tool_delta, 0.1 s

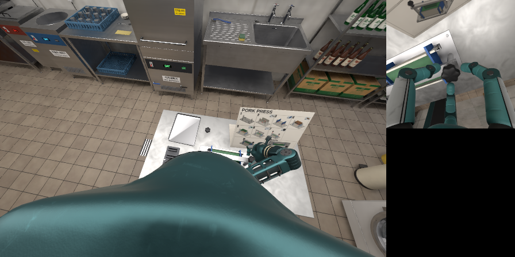R 337 723 199, 0 100 0, 45 0 -90, 48, tips 0 -32 152, 28 16 153, -28 16 152. Base. Camera 865, 0 88 48, 100 0 0

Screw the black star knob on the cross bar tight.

R501500500500500500495t500503500i496498500m503499500 B500500500
